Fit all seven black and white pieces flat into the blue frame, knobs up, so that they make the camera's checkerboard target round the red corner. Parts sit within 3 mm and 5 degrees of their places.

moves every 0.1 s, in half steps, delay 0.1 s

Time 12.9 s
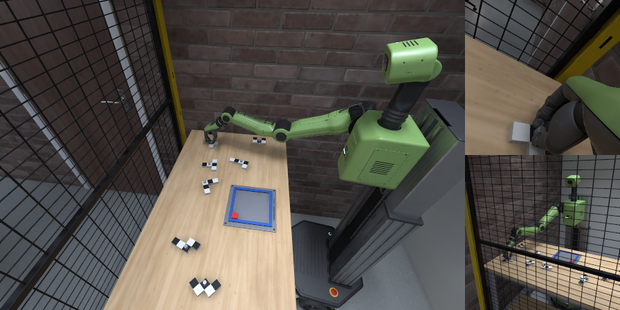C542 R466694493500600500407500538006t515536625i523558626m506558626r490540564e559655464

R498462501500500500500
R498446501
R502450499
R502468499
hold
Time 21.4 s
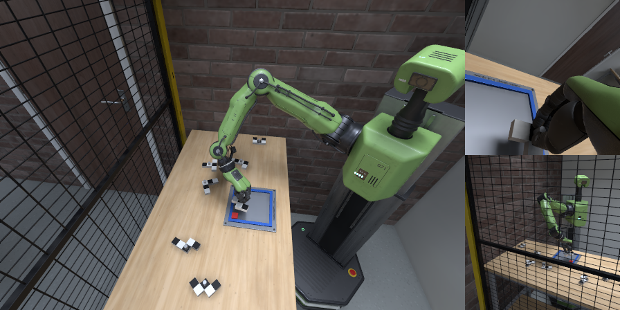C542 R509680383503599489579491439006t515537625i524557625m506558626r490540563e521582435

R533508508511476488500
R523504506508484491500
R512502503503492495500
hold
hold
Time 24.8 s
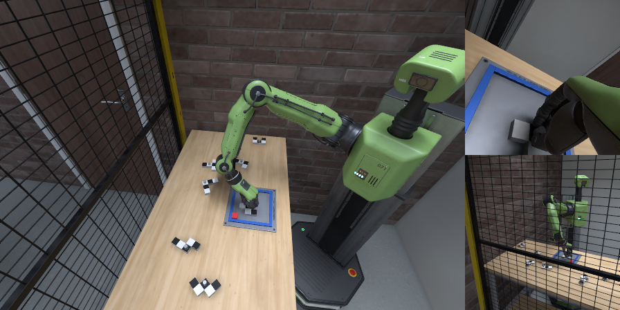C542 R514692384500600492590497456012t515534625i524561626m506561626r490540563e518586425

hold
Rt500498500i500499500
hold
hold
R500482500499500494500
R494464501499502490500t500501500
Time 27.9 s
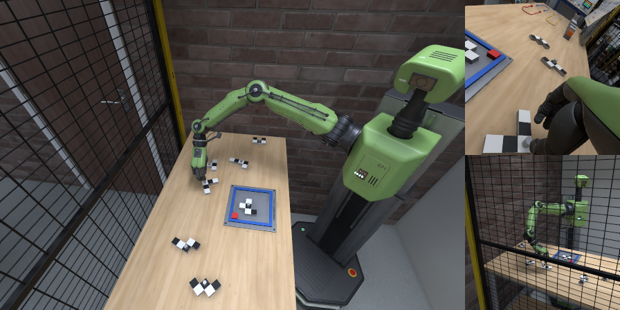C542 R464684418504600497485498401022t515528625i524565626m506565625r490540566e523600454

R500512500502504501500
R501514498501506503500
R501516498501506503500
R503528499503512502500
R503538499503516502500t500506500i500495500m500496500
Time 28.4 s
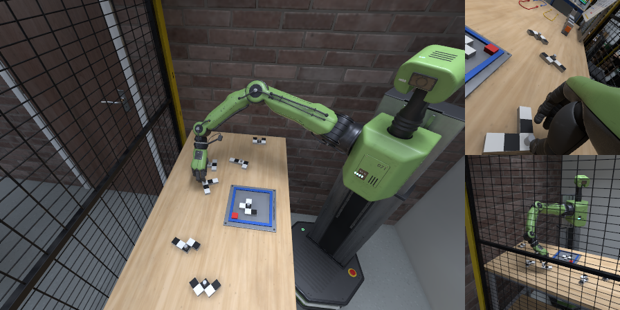C542 R464689418502600498478499402022t515528625i524565626m506565625r490540566e523601455

R501534498502514504500t500507500i500494500m500495500
R500524500502512504500t500506500i500494500m500495500
R500512500t500506500i500494500m500495500
R501504498t500505500i500494500m500495500
Rt500506500i500493500m500495500
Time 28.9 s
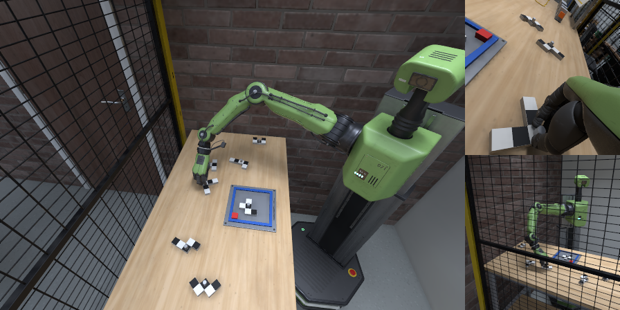C542 R464694418500600500470500405007t515535625i524557626m506558626r490540566e524602456

R500502500t500504499i499497499m500499500
Rt501508497i499497498m500498498r500500498
R500504500500500500500r500500497
Rr500500497
Rt501506498r500500497
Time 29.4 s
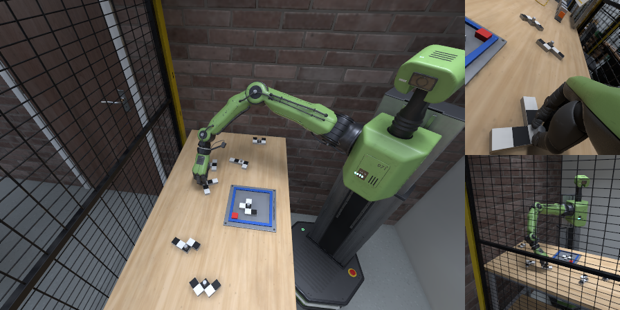C542 R464694418500600500470500405005t515537625i524556626m507558625r490540562e523602456

R500500500500500500500
R500494500e502494501
R500484500r500501498e502482501
R501468498e502468501
R503456499e500460500
R503446499e500454500
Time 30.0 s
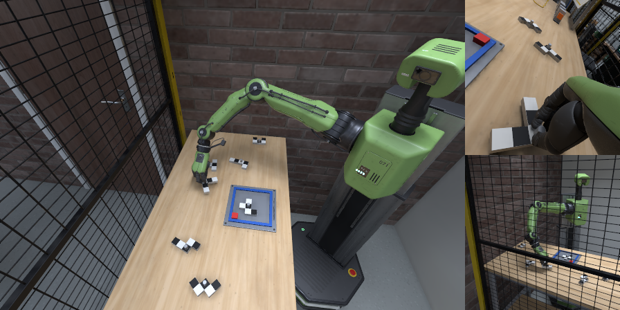C542 R464688417500600500470500405005t515537625i524556626m507557625r490541560e523596456

R502442501e500454500
R500446500e500454500
R503452499e500456500
R504452498e500456500
R504454501e500456500
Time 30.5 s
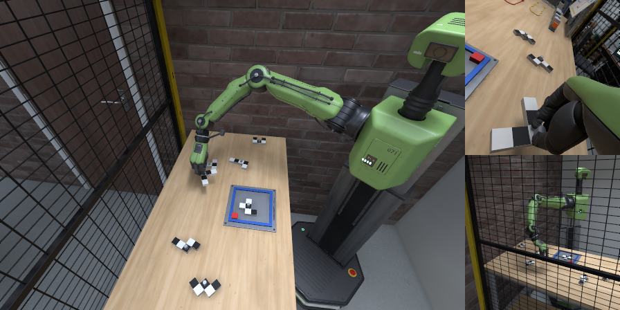C542 R464674417501600499470500405005t515537625i524556626m507557625r490541560e524583456

R503452499e500456500
R502452501e500456500
R502452501e500456500
R504452501e500456500
R504454501e500456500
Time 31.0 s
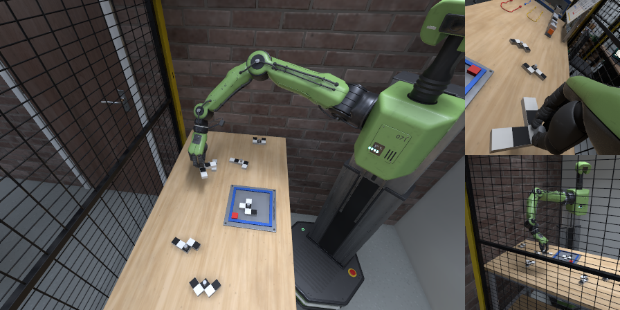C542 R464662417501600499470500405005t515537625i524556626m507557625r490541560e524571456

R503456499e500456500
R503462499e500458500
R503474499e500470500
hold
hold
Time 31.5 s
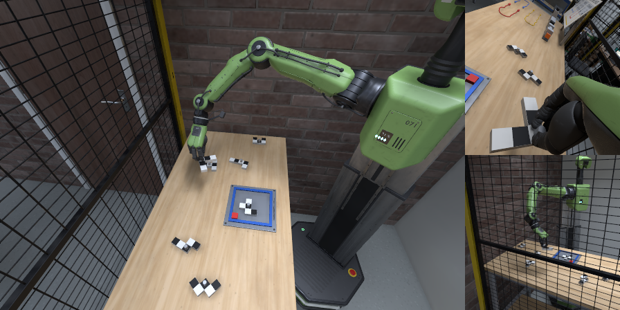C542 R464654418500600500470500405005t515537625i524556626m507557625r490541560e524562456

hold
hold
hold
R503508499499508502500
R506520499499516502500
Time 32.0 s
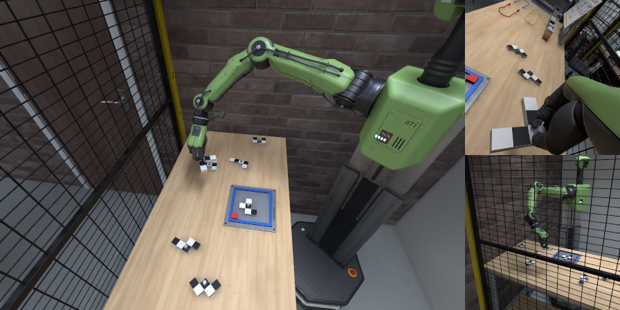C542 R464655417500600500468500405005t515537625i524556626m507557625r490541560e524563457

R511536498497526501500
R517546497497532501500
R521548497496536502500
R524546497496538502500
R528544497496538502500
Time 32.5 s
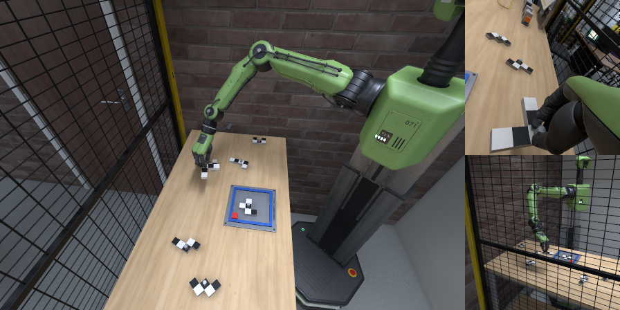C542 R469668417498600497439496421005t515537625i524556626m507557625r490541560e527568463

R530540498496538502500
R533536501496538502500
R534532503498538503500
R537528506498538503500
R539524507498538503500
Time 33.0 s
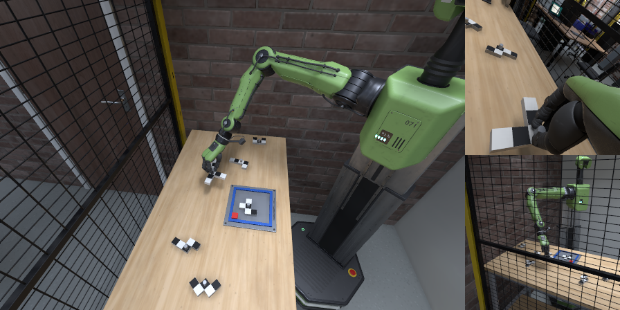C542 R477676417495600495417493445005t515537625i524556626m507557625r490541560e532575470

R540520508496538502500
R541516511496538502500
R543510512498538503500
R544506513499538502500
R545504516497538501500
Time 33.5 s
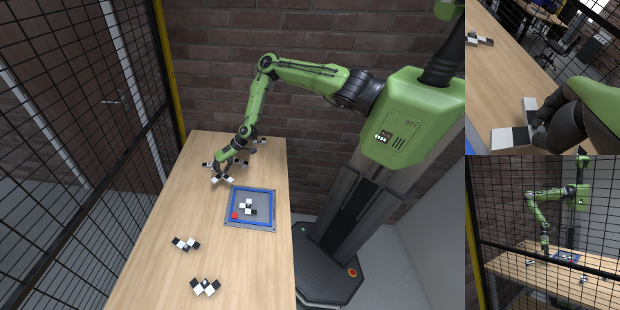C542 R488680420490599495403489478005t515537625i524556626m507557625r490541560e538583476

R547504517496538502500
R548502518496538502500
R549498521496538502500
R549498523496538502500
R549498523494538501500
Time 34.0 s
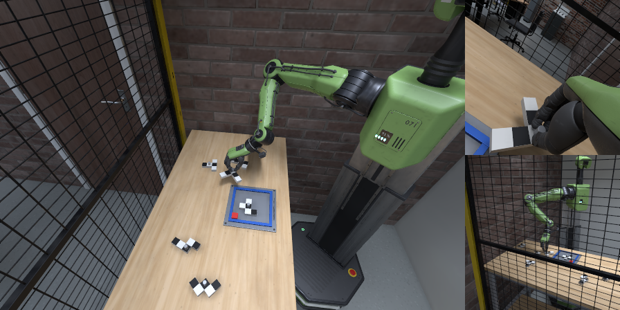C542 R501681426487599495402487514005t515537625i524556626m507557625r490541560e547592482

R549498523494538501500
R549498523497538501500
R551500524496538499500
R550500526494538501500
R547500524496538499500
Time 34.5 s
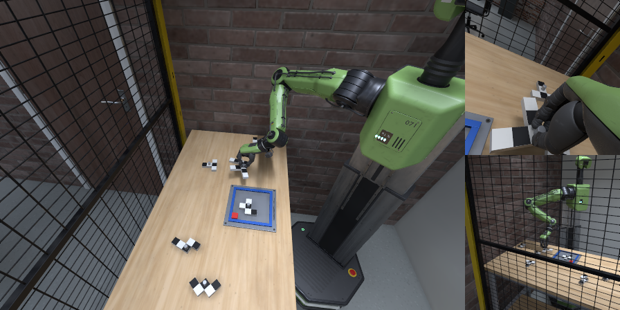C542 R514680432484599495413488548005t515537625i524556626m507557625r490541560e557601486

R544500520496538499500
R543500519494538501500
R542500521496538502500
R542502521496538502500
R541502518496538502500
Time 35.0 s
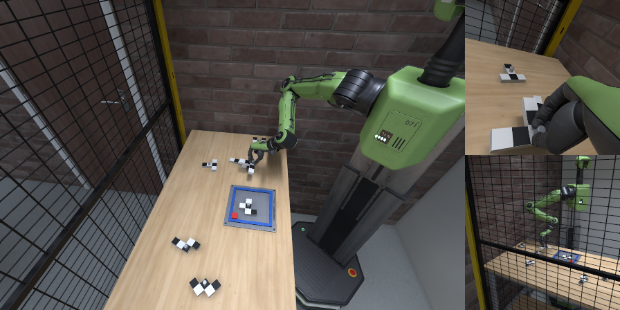C542 R525680438482598497436490576005t515537625i524556626m507557625r490541560e570612487

R540502515496538502500
R539502514496536502500
R531502511497528501500
R523502506500520500500
R511500502500510500500
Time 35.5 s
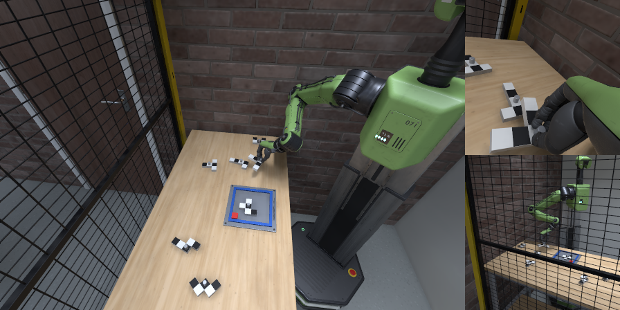C542 R535681442480598500461492592005t515537625i524556626m507557625r490541560e579621486

hold
R500500500500500500500
hold
Ri499496499m500498500 B500500501
B500500509
B500500524
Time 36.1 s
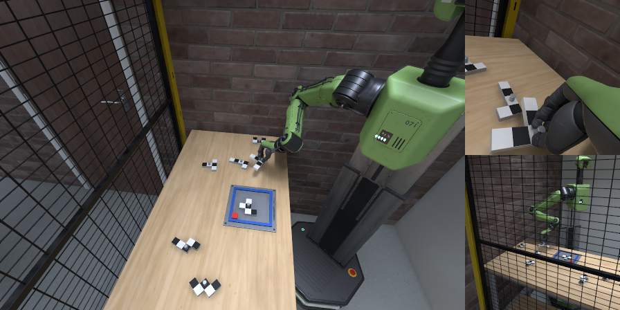C542 R534681441480598500461492592005t515537625i524556626m507558626r490541560e579621485

B500500542
R500498497 B500500555
R498498496 B500500565
B500500568
R501500499 B500500567
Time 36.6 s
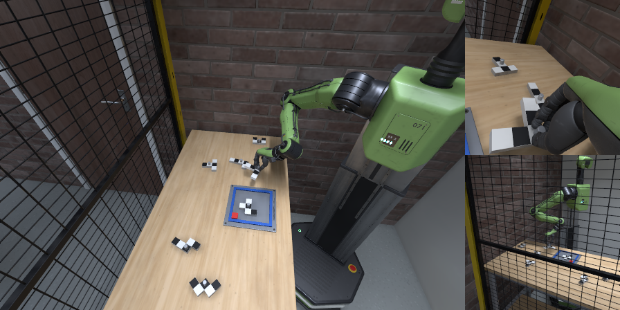C542 R527681422480598496445492583005t515537625i524556626m507558626r490541560e561621471

B500500561
B500500550
B500500536
R501500502 B500500519
hold
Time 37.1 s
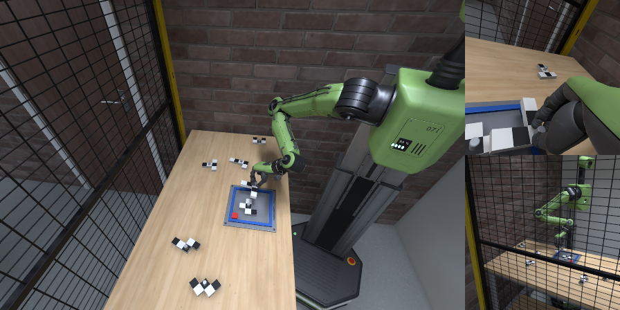C542 R524681401481598493431492572005t515537625i524556626m507558626r490541560e550622458

hold
R501498502
hold
hold
R501502497502500499500
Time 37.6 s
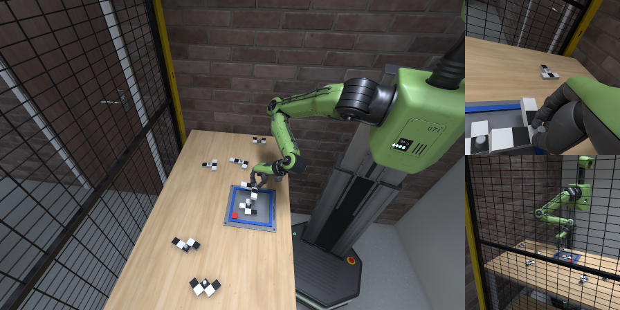C542 R524681401481598493431492571005t515537625i524556626m507558626r490541560e549621458

R501510480508494490500t501505499
R498518462515490483500r500500501
R498520470511494485500t501504499
R500518486504500492500i499497499
R501520497499500496500r500500501
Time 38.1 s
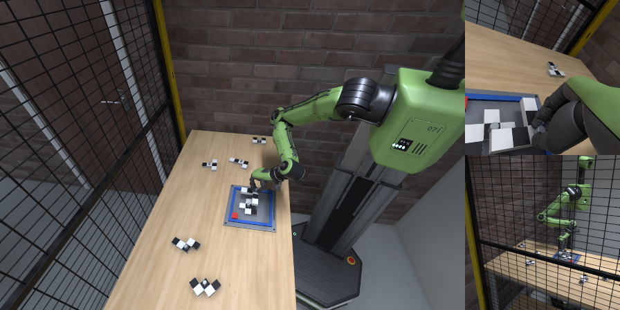C542 R524685395492600500427494568006t515536625i524556626m507557626r490541560e555633452

R499520503
R499512503499500498500r500500501
hold
hold
hold
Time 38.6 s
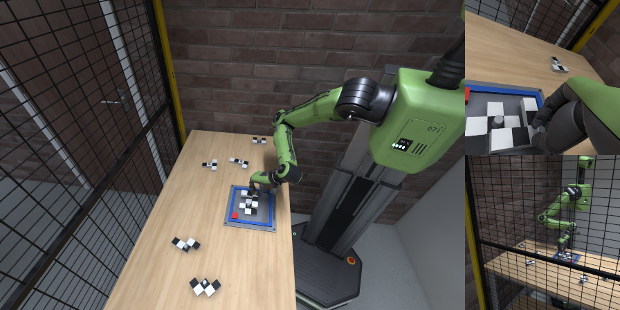C542 R524688396493600499427495568006t515536625i524556626m507557626r490541562e556633452

Rr500500501
R500500500500498500500
R499506498
R499512498501500497500
R500514500
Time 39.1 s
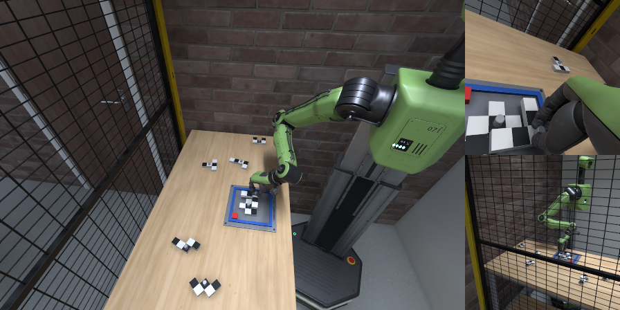C542 R524689396494600499426496568006t515536625i524556626m507557626r490541562e556634451

R500514500499500498500
R500512500
R499510498499500498500
R498506497
hold
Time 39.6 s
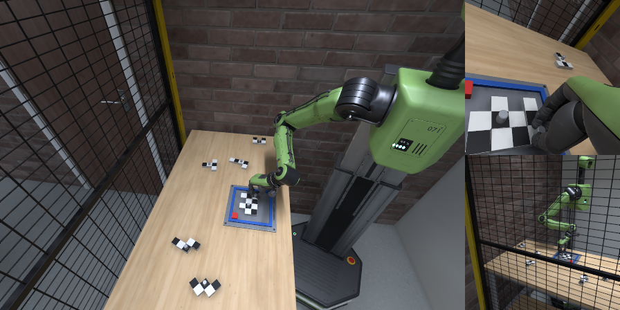C542 R523692395495600499426498568006t515536625i524556626m507557626r490541562e557635451

R500502500
hold
hold
hold
Rt500502499i500499499m500499499
Rt500499500i500499500m500499500
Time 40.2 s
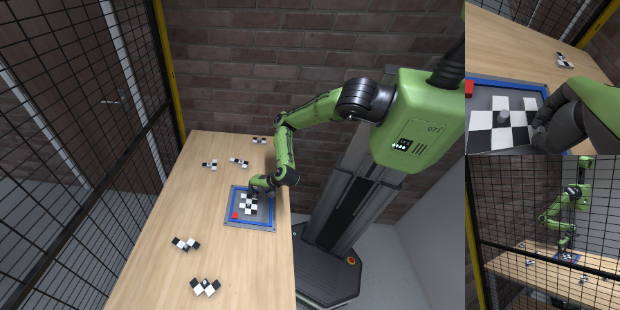C542 R523693395496600498426498568006t515536625i524556626m507557625r490541562e557635451

Rt500498500i500501500m500502500
Rt500497500i500503500m500503500
Rt500496500i500504500m500505500
Rt500496500i500506500r500500501
Rt500498500i499504500m500502500r500499502
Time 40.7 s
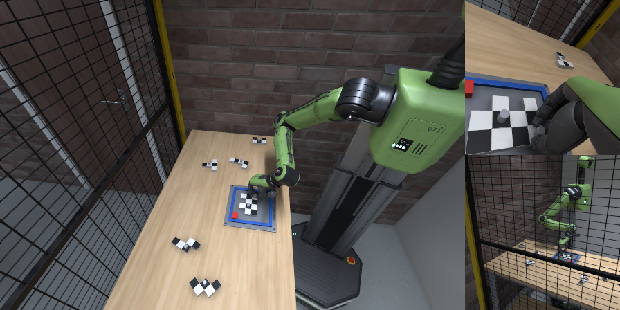C542 R523693395496600498426498568015t515531625i525561626m507562626r490541563e557635451

Rt500500499i499501500r500499503
Rt500501500m500499500
hold
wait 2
R502478499502498503500
R497460492503496505500
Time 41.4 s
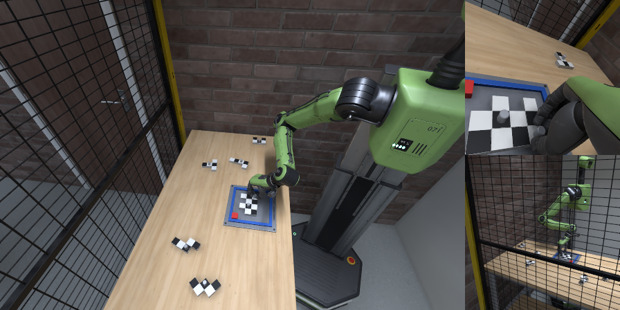C542 R523691395495600499426497567015t515532625i524562626m507562626r490540566e557634451

R477468463501486502500
R452486431501474497500t500497500i500503500m500503500
R440492413499468496500m500504500
R436492408499466496500
R439492408498466497500
